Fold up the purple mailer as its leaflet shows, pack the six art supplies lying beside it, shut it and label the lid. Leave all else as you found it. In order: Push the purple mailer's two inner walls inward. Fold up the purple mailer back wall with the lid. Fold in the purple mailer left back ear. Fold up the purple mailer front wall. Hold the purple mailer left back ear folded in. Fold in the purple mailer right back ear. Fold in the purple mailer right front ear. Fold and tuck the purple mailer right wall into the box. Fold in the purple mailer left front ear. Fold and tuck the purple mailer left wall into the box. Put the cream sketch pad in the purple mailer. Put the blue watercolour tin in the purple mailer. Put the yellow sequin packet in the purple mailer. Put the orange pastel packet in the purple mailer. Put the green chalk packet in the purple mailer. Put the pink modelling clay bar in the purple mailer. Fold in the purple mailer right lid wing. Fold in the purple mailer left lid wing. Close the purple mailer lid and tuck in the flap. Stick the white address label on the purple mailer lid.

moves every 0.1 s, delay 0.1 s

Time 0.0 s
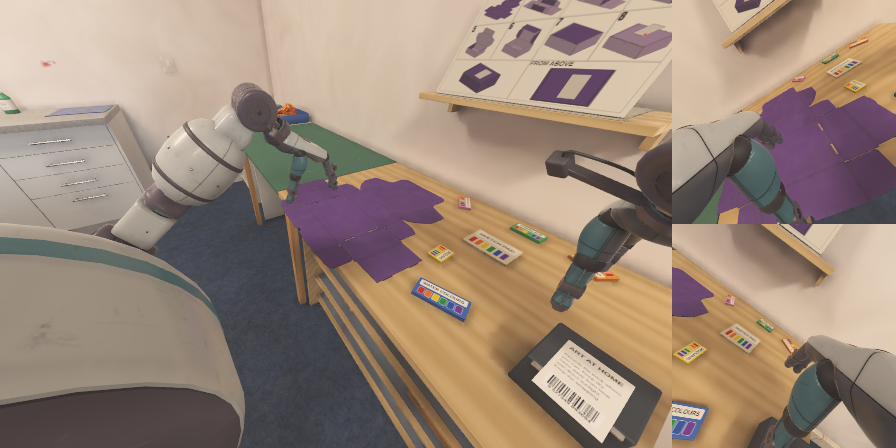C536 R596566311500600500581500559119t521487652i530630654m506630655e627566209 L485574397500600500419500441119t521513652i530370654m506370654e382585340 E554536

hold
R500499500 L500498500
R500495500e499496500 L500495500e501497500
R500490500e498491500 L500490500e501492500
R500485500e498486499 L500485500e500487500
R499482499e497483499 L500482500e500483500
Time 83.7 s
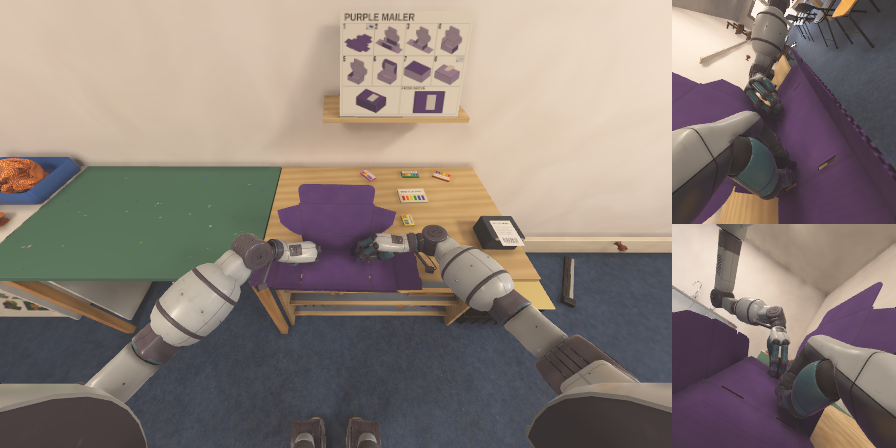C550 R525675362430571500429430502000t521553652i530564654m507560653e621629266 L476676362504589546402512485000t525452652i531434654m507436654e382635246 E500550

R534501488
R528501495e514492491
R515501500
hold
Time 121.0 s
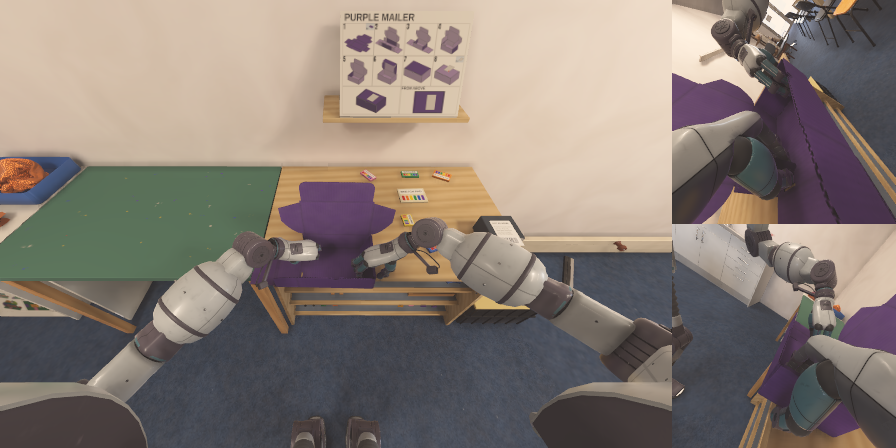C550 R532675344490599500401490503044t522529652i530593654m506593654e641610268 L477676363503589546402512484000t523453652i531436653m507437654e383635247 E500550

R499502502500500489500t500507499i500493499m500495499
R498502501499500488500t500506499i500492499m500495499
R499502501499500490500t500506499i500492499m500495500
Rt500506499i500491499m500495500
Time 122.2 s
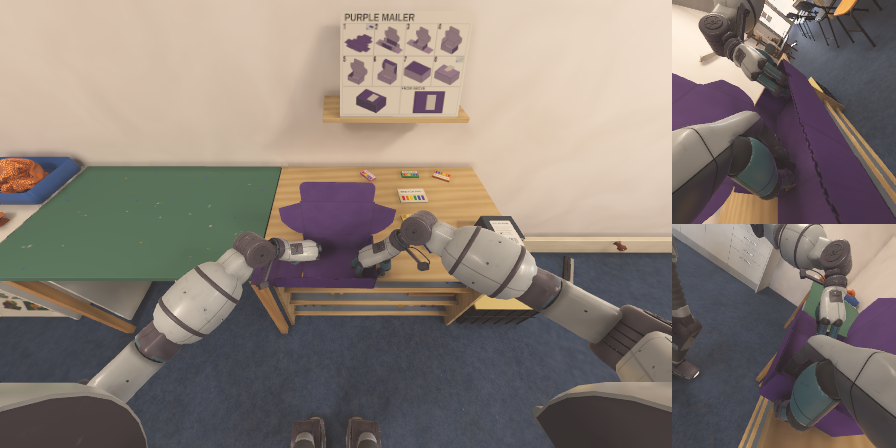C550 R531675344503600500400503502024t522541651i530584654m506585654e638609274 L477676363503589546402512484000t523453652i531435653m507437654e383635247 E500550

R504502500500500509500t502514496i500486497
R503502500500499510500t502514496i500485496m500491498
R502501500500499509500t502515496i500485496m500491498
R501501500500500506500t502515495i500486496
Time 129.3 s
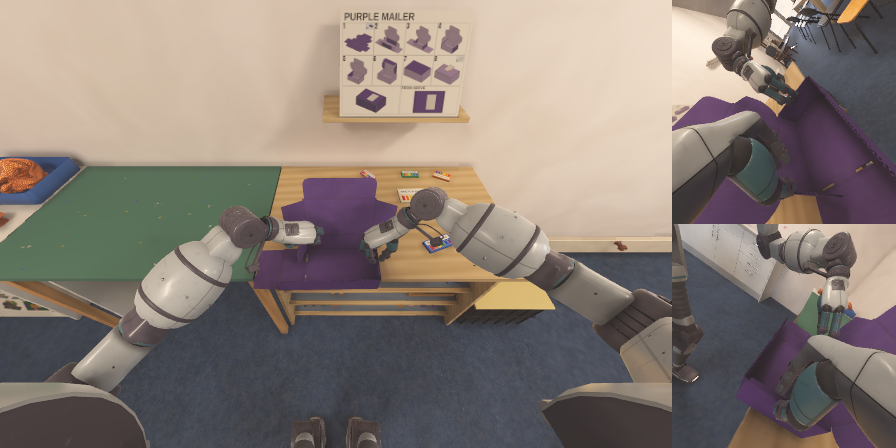C550 R534659351500600499400500496010t521536653i529566654m506566653e640603278 L477652362503589545402511485023t521464653i529420655m506420655e379631254 E500550

Rt500498500i501510499m500509501
Rt500502500i501503499m500504501
Rt500503500i500499500
R500499500t500504500
R500495500i500499500
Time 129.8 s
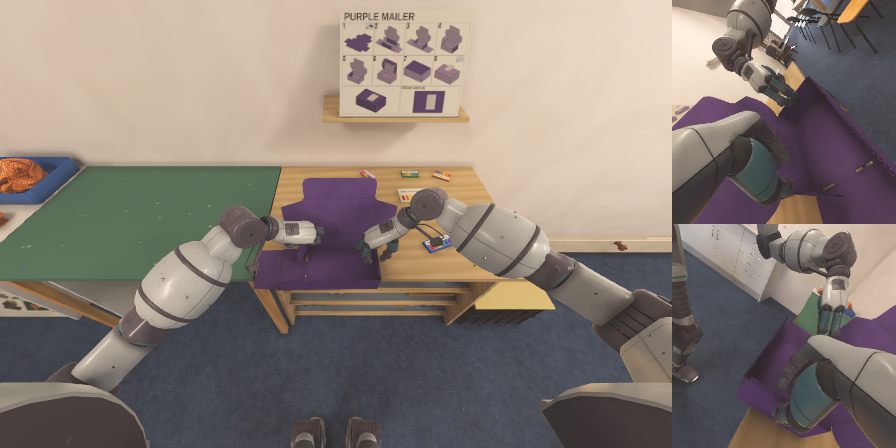C550 R534659351500600499400500496023t521534653i530578654m506577654e640603278 L477652362503589545402511485023t521464653i529420655m506420655e379631254 E500550

R500490500t500503500
R500487500
R500487500t500501500i500499500m500499500
R503492503500501500500t500503500i500496500m500496500
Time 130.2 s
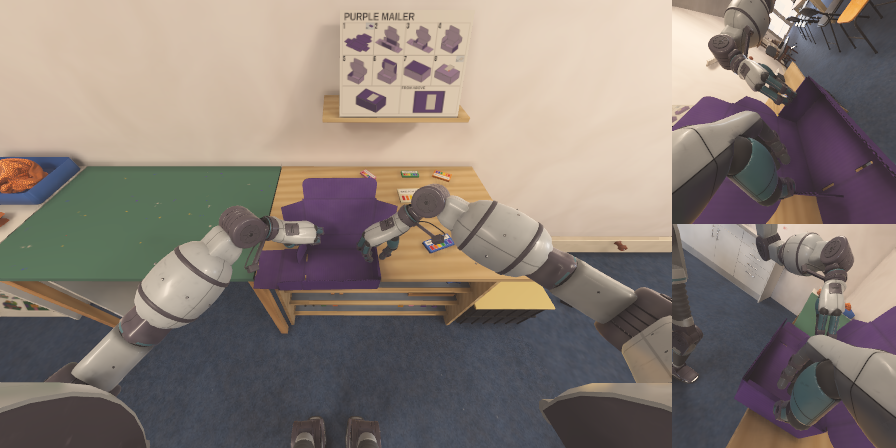C550 R534656351500600500400500496019t521538653i530577654m506577654e640602279 L477652362503589545402511485023t521464653i529420655m506420655e379631254 E500550

R506497506500502500500t500504500m500496500
R508500508i500495500m500496500
R508500508500502500500t500504500i500495500m500496500
R506500505t500503500i500495500m500496500
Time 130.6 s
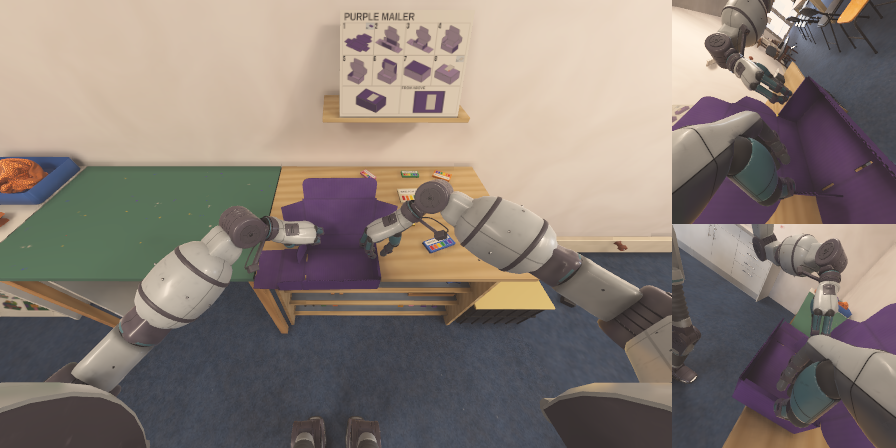C550 R536654353500600500400500497012t521541653i530573654m506573654e641601279 L477652362503589545402511485023t521464653i529420655m506420655e379631254 E500550

Rt500503500i500495500m500495500
Rt500504500i500495500m500495500
Ri500495500m500495500
Rt500504500
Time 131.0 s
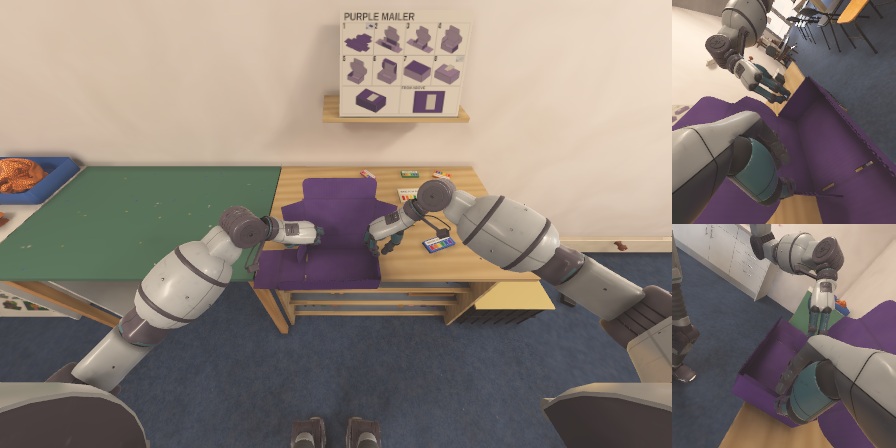C550 R537654354500600500400500499002t522545653i530568655m506568654e641601279 L477652362503589545402511485023t521464653i529420655m506420655e379631254 E500550

Rt500504500
R500500500t500504500
R500499499t500503499i500497499m500499500
Rt501514495i499490496m500495498
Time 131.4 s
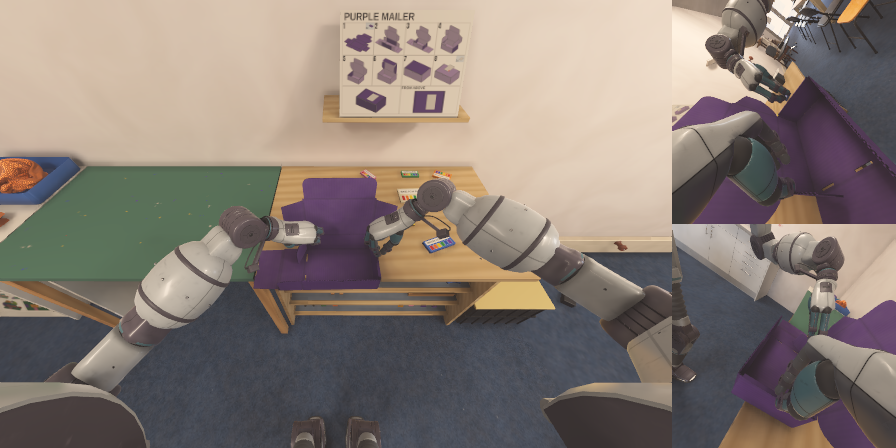C550 R537654354500600500400500499000t522549653i530565655m506565654e641601279 L477652362503589545402511485023t521464653i529420655m506420655e379631254 E500550

Rt503525489i499482492m501491496
Rt504531486i499478490m501490495
hold
R500500499i499479490
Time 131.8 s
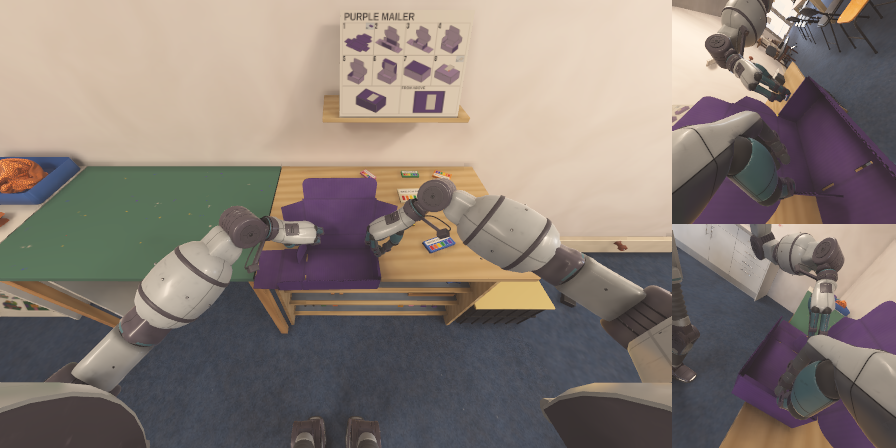C550 R537653354500600500400500499000t521553652i529564655m507560653e641601279 L477652362503589545402511485023t521464653i529420655m506420655e379631254 E500550

R499502499
R498506499
R497509499
R498510499500499500500
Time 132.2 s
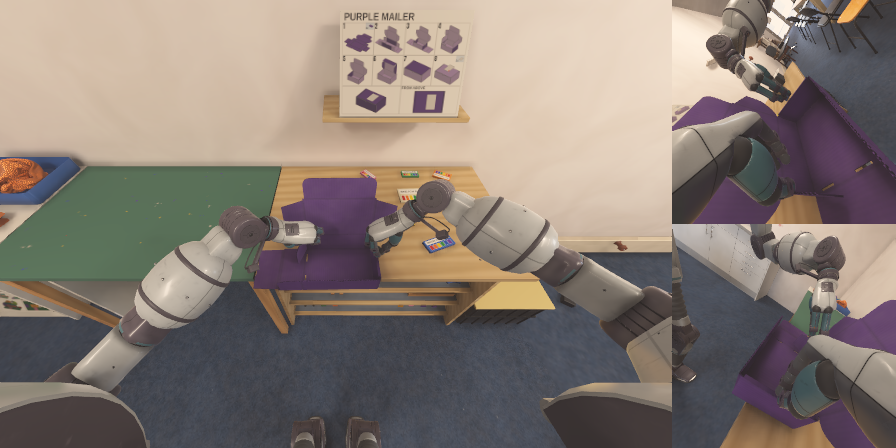C550 R537655354500600500400500499000t520553652i528564655m507560653e641601279 L477652362503589545402511485023t521464653i529420655m506420655e379631254 E500550

R499509499
R500509499
R500510499
Ri500479490m500493496
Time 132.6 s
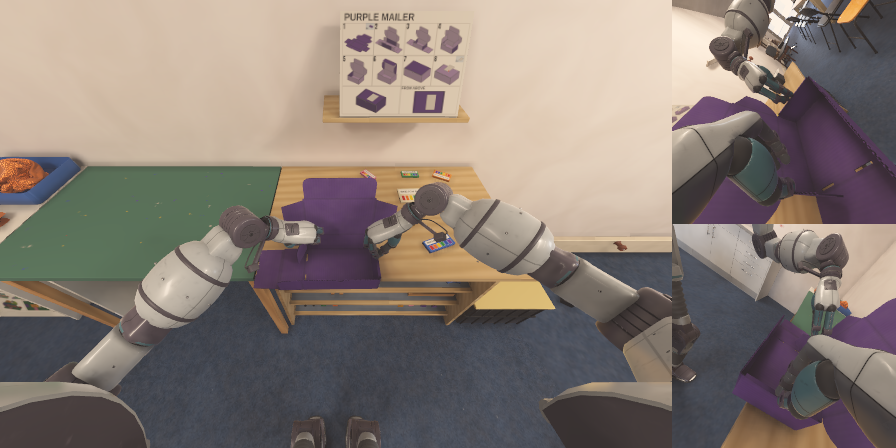C550 R536657354500600500400500498000t520552652i528563654m507560653e640602279 L477652363503589545402511485023t521464653i529420655m506420655e379631254 E500550

hold
hold
hold
hold
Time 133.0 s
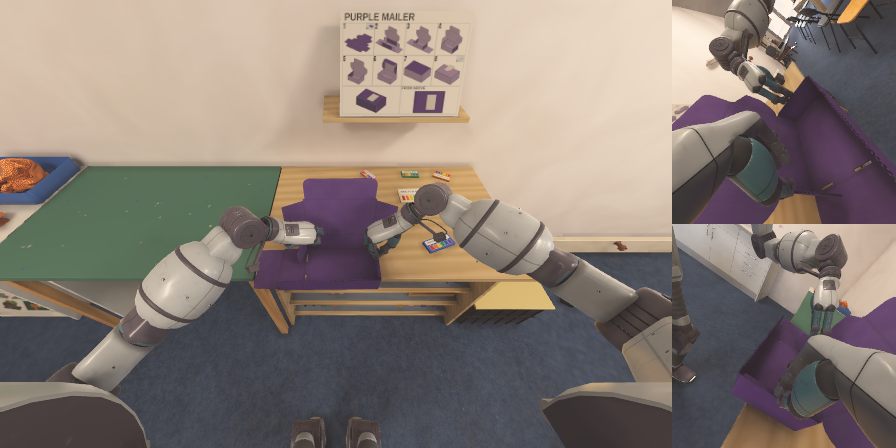C550 R536657354499600499400499498000t520553652i530562654m506560653e640603279 L477653362503589545402511485023t521464653i529420655m506420655e379631254 E500550

R495493498501500500500t505525488i498483492m501496497e502496503 L492497500495503495500t500497500i500505500m500504500
R486480498502500500500t503507496i499501499m500508501 L484496499489506490500t500495500i500507500m500505500
R469480499505500501500t501485501i500515501m500517502 L478493499486508488500t500495500m500505500e483485505
R457494498506500502500t501477502i499524501m499522502 L478494498485508487500t500495500i500507500m500506500
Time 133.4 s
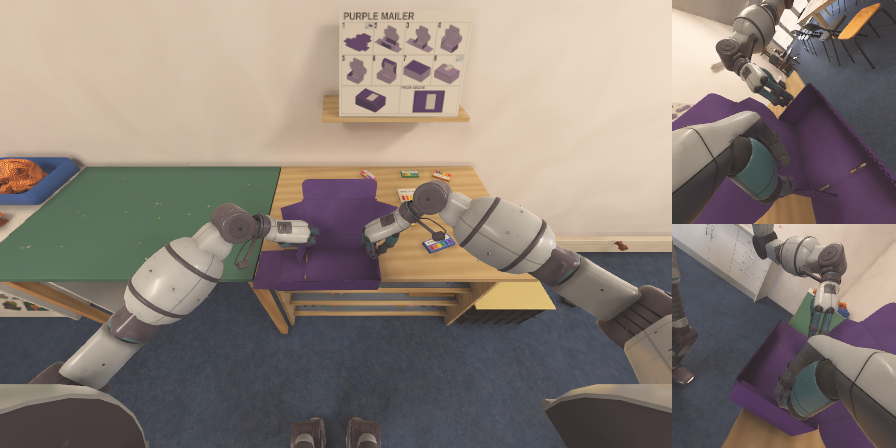C550 R532652353499600501400499498000t521553651i531565655m506564653e640601279 L473651361512592536402517488015t522461653i529425655m506424655e375628254 E500550

R456517496505500502500t500476503i500517501m500515501 L479498497485508487500t500495500i500507500m500506500
R467530497504500501500i499513500m500513500 L480499498485508487500t500495500i500507500m500506500
R482541498 L481501500485508487500t500495500i500506499m500506500
R494548498501500501500 L482505501486508486500t500495500m500505500
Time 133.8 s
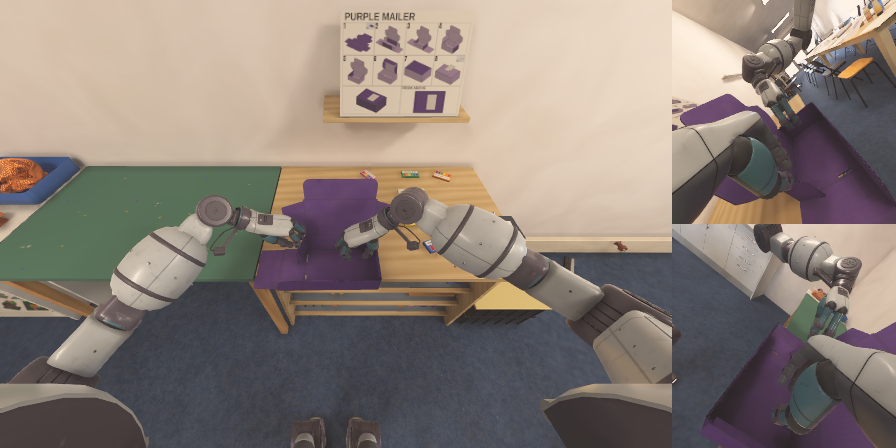C550 R517659352497600507400498498036t521529654i530586655m506585654e633608283 L466650359532594516406533494002t522455653i529433655m506431655e372625256 E500550

R500545499 L478513501490506484500t500495500
R500537499 L475521502495503482500t500497499i500503499m500502499
R499527500 L474531504499501481500t501487495i500509496m500505497
R499520499 L479536508499500481500t502477491i499516494m500508496
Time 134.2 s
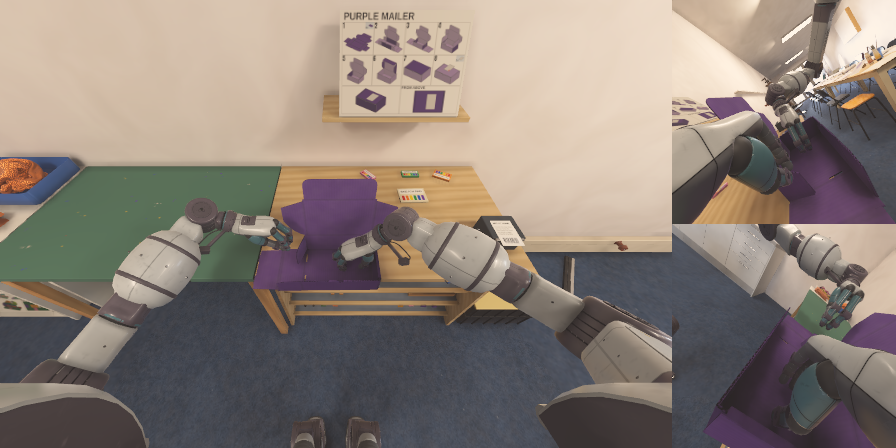C550 R516675352496600508400497498039t521528654i530588655m506588654e629614280 L458655359553585503415553496000t522451653i529435655m506436654e375627255 E500550

L489535513494500484500t504467485i499522490m501510495
R501513500 L501531518487501489500
R501513501t502500500 L511525521483502494500t505470486
L517521518483502496500
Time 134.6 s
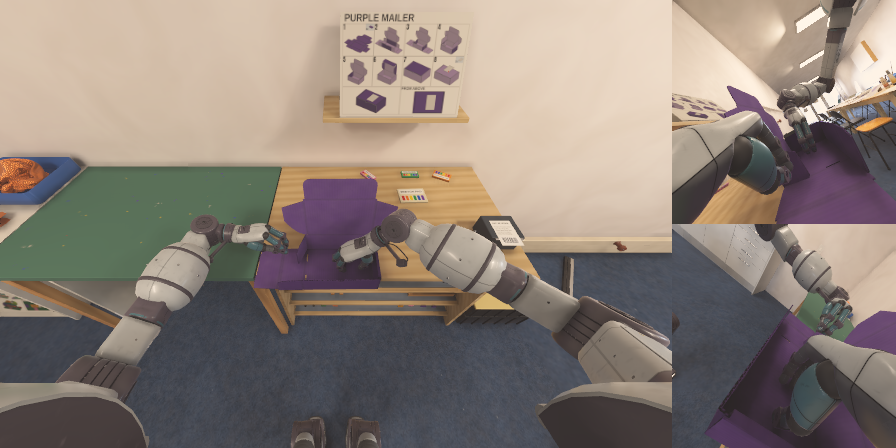C550 R516676353498600508400498498040t520527653i530588655m506588654e628615281 L456667365569572494428569490000t521447652i530436655m507440652e385634260 E500550

L519512501496501498500
Rt502501500 L521503484510500500500
L525499476517500501500
Rt502501500 L530498481516500501500
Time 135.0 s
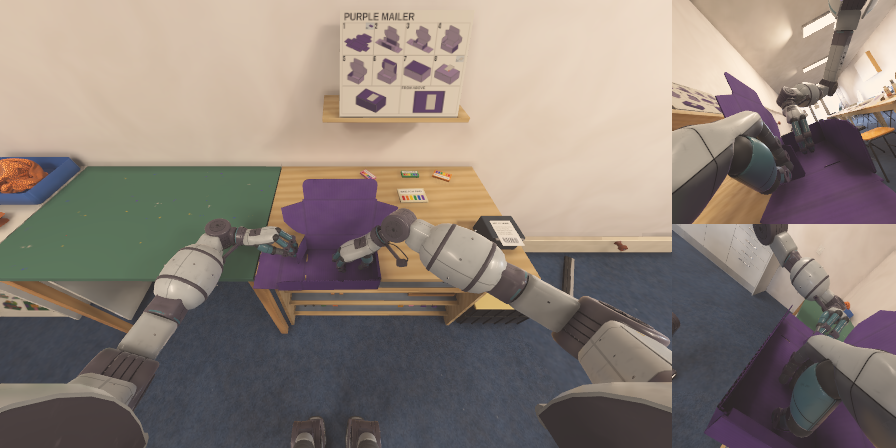C550 R516676352498600508400498498041t520527653i530588655m506588654e628615280 L463671362571570492429570490000t521447652i530436655m507440652e391636263 E500550

L535499493510500500500e509509488
Rt503502500 L537500503e513507501
Rt504502501 L537500513e518505513
Ri500500499 L531501516
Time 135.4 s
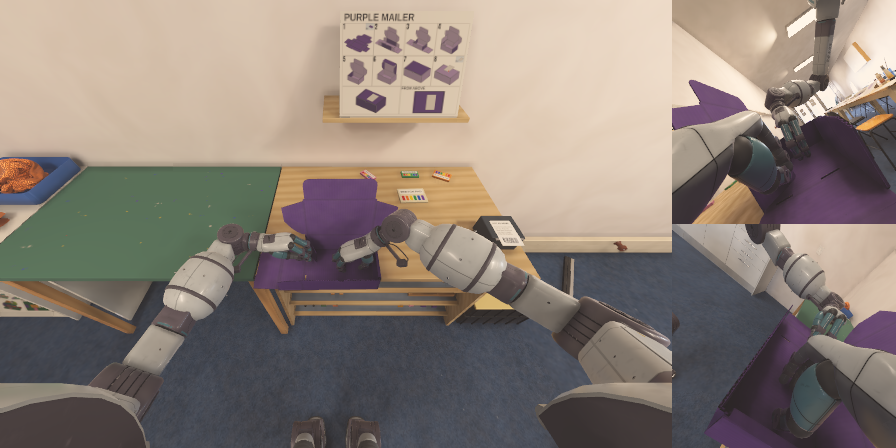C550 R516676352498600508400498498041t520527653i530588655m506588654e628615280 L479671361571571501429571499000t521447652i530436655m507440652e397641258 E500550

Rt504503501 L509500506
L485500492
R500512499500500502500i500500501 L468500487
L463498490
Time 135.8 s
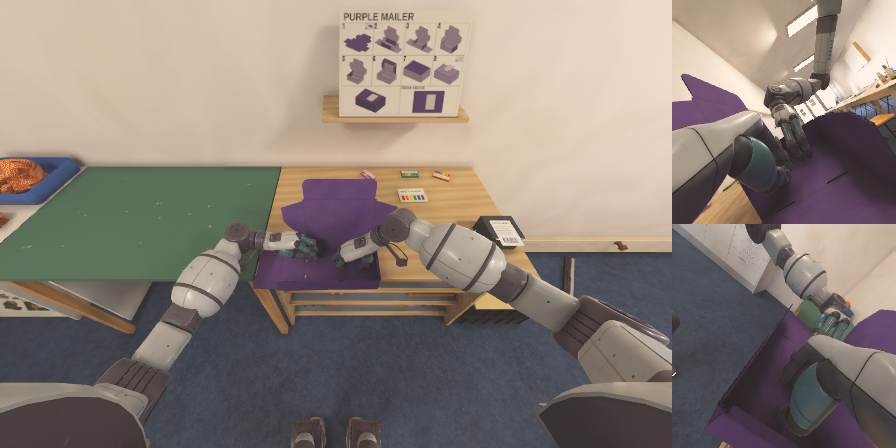C550 R516676353499600508400499498039t522529653i530588654m506588654e628615281 L478671360570571501429570499000t521447652i530436655m507440652e397641258 E500550

Rt503500501 L458493491500499500500
Rt503501501i500502500 L452487488500498500500
L449485482500498500500e467486474
Ri500502500 L450486477500498500500e467485471
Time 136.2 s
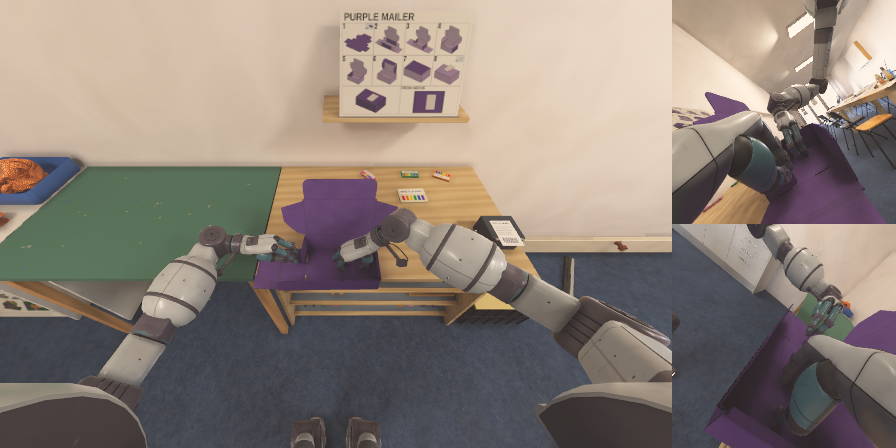C550 R516676353499600509400499498039t522528653i530588654m506588654e628615280 L461668355570571503429570498000t521447652i530436655m507440652e388638251 E500550

R500513499 L456492470e471486466
L465499465e477489463
Ri500499500 L480502475
Rt502500500 L493502490
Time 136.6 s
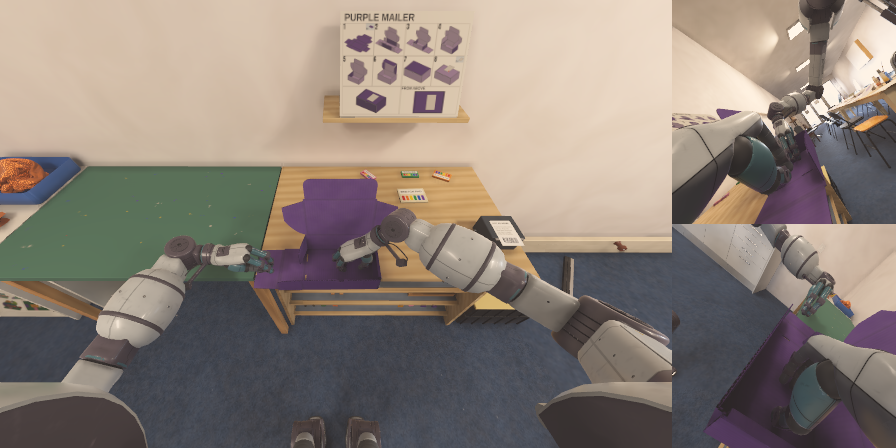C550 R516676353499600509400499498040t522528654i530589654m506588654e628615281 L445665343570571504429570497000t521447652i530436655m507440652e376632238 E500550

hold
hold
hold
hold
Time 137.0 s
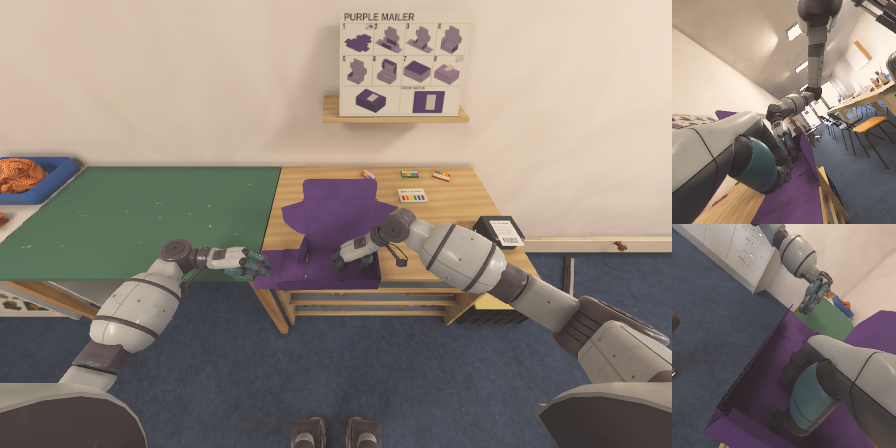C550 R516676353499600509400499498040t522528653i530588654m506588654e628615280 L444665341570571504429570497000t521447652i530436655m507440652e375632235 E500550

L500501502
hold
hold
hold
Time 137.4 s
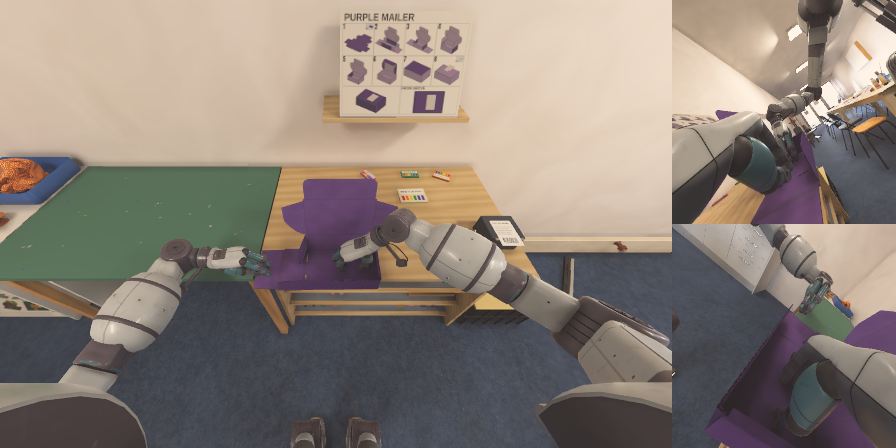C550 R516676353499600509400499498040t521527653i530588654m506588654e628615281 L444665342570571503429570497000t521447652i530436655m507440652e375632235 E500550

L487506483
L477512463500500499500
L482514449
L500512448e493493452
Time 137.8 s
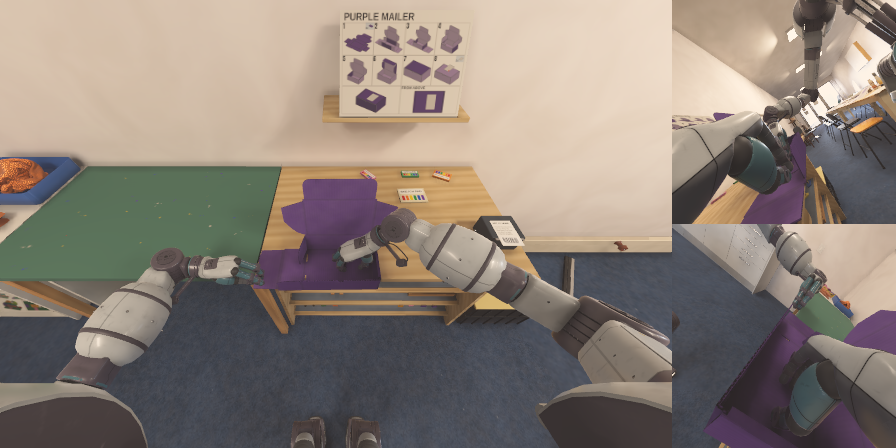C550 R516676353499600509400499498040t522528653i530588654m506588654e628615280 L438668332571571504429571497000t521447652i530436655m507440652e373631228 E500550

L516510453501501500500e498495457
L526510463504501500500e505500464
Rt502501501 L537508482510502500500e515509479
Ri501500501 L544507499516502500500e523517494
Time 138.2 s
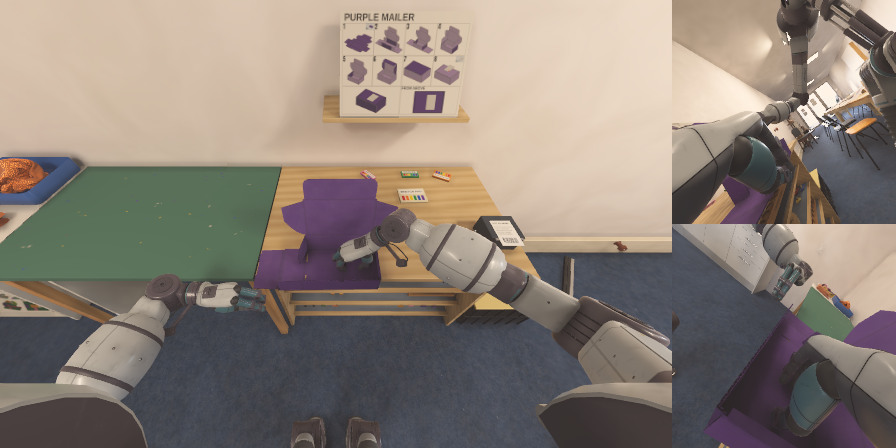C550 R516676353499600509400499498040t522528653i530588654m506588654e628615281 L445672315571570507429571500000t521447652i530436655m507440652e372629211 E500550

L548505512519502500500e527521504
Rt501501500 L544506516518502501500
Rt501501500i500501500 L519503522512501501500
L492500526505501500500
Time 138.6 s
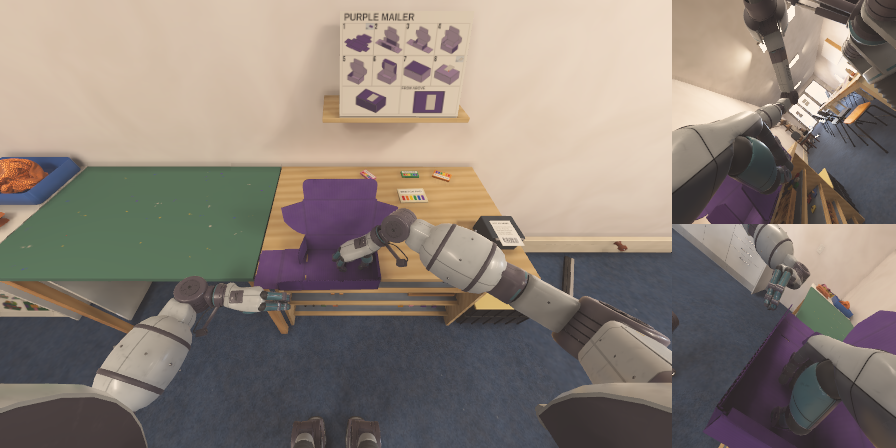C550 R516676353498600509400498498040t522528653i530587655m506588654e628615280 L463674319570568522429568519000t521447652i530436655m507440652e382636210 E500550

Ri500501500 L479500532
L484500535499500500500
L496500538495500500500
L505500538491500500500
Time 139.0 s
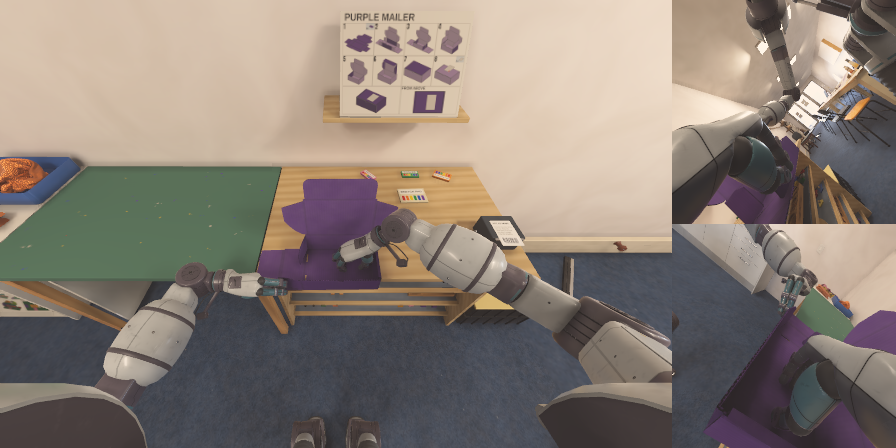C550 R516676353498600509400499498040t522527653i530587655m506588654e629615280 L457673331571567522430568521000t521447652i530436655m507440652e384638220 E500550

Rt501501500 L514500536486500501500
Ri501502500 L519500532483499501500
L525499526483499500500
L530500520485499500500
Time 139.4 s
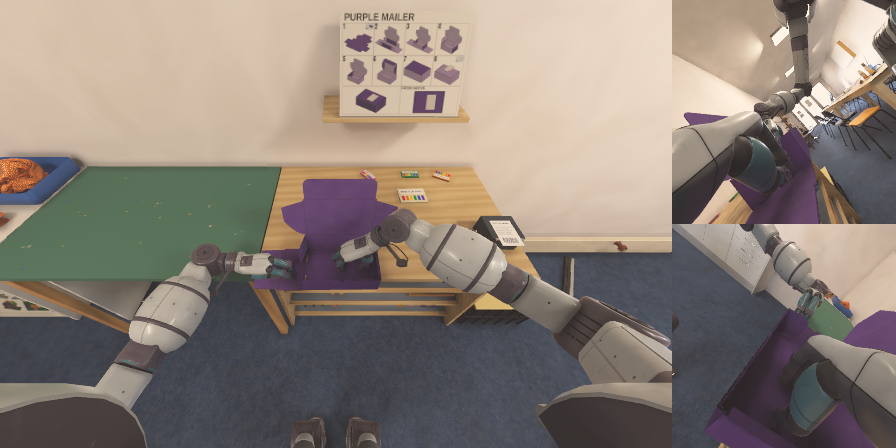C550 R516676353498600509400498498040t522528653i530588655m506588654e628615280 L463673344571570508430571507000t521447652i530436655m507440652e386639237 E500550

Rt500501501i500502500 L535500511491500500500e512504518
L538501502496500501500
L536501491
L530501486500499500500
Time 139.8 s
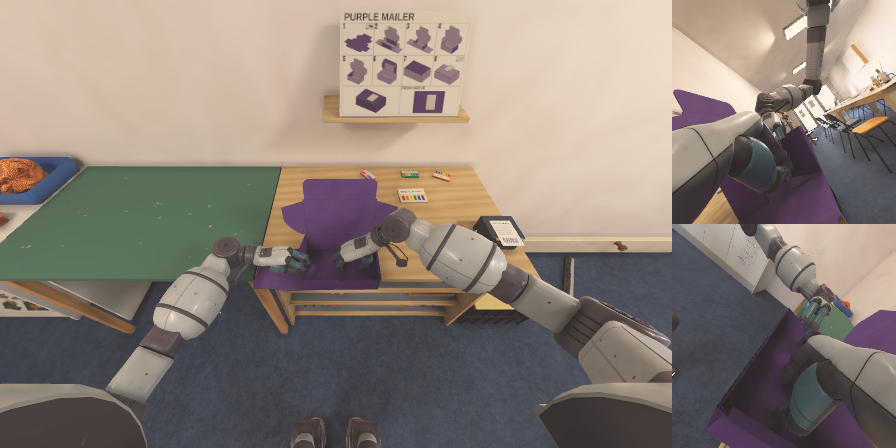C550 R516676353499600509400499498040t522528653i530589654m506588654e628615280 L477673347571571500429571499000t521447652i530436655m507440652e392641245 E500550

L509502496
L486503510
Rt501500500 L469502516
Rt501499500i500500501 L466502508
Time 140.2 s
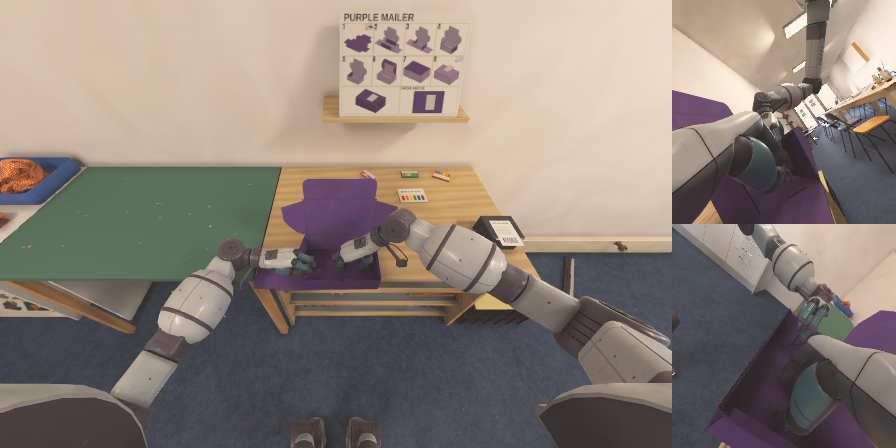C550 R516676353499600509400499498040t521528653i530589654m506588654e628615280 L476673347571571501429571499000t521447652i530436655m507440652e392642245 E500550

Ri500499500 L466499488500497500500
L467496470500494500500
L468494460500492500500e473488443
L468492460500491500500
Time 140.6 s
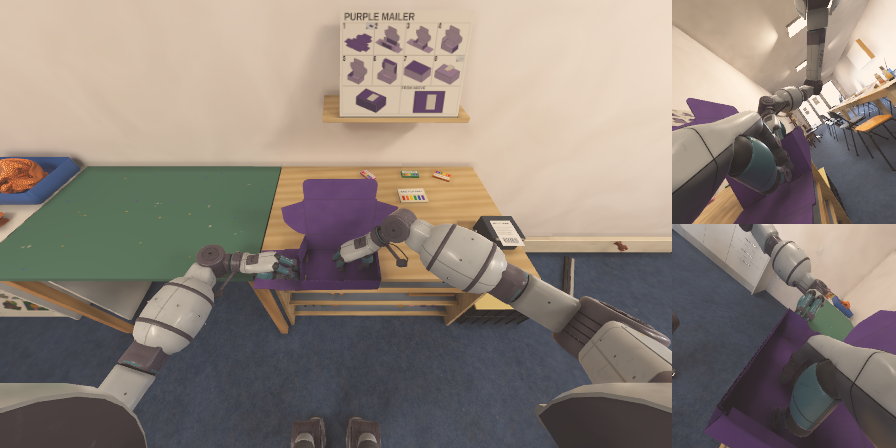C550 R516676353498600509400498498040t521527653i530589654m506588654e628615280 L464672340571571505430571495000t521447652i530436655m507440652e387640236 E500550

Rt501500501 L468492462500492500500
Ri500500501 L471495464499493500500
L481496477499495499500
hold
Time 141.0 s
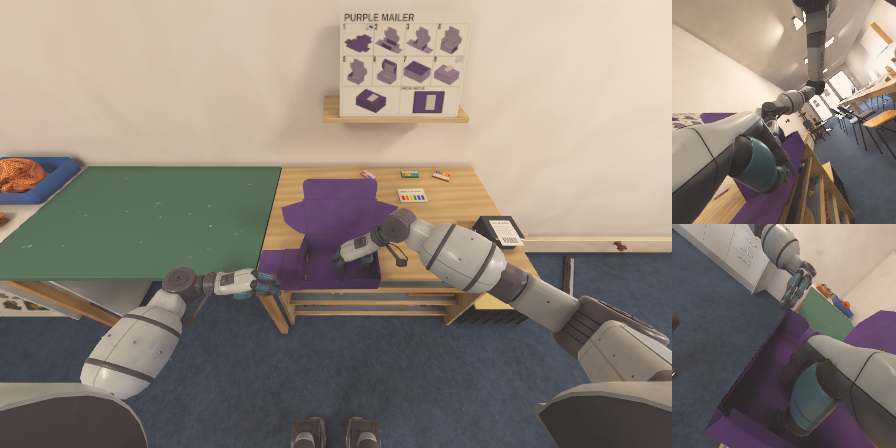C550 R516676353498600509400499498040t521527653i530588655m506588654e628615281 L452669326569571513430570487000t521447652i530436655m507440652e378634215 E500550

hold
hold
hold
L485511491501496496500
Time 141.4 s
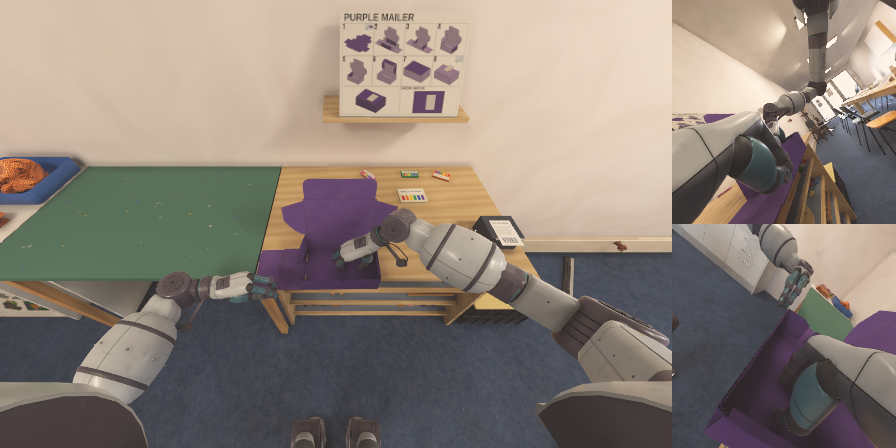C550 R516676353498600509400498498040t521527653i530588655m506588654e628615281 L451669325570570513431571486000t521447652i530436655m507440652e377633211 E500550

Ri500500499 L472521482502492492500
L474537482502493493500
L487546491e515510495
Rt502500500 L496552499e514512509
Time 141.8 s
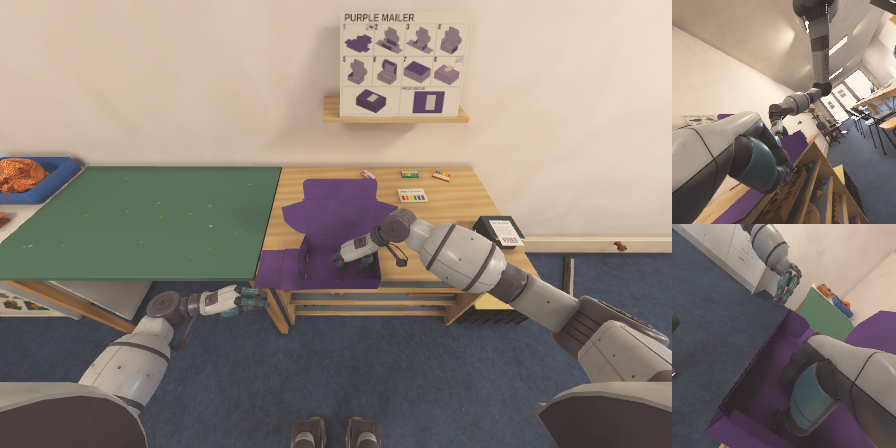C550 R516676353499600509400499498040t520528653i530588654m506588654e628615281 L444678320574564521438577484000t521447652i530436655m507440652e382635203 E500550

L499553502e514512514
Rt503500500 L500553502e516513517
Rt502500501 L500551505
Ri500501501 L501535522
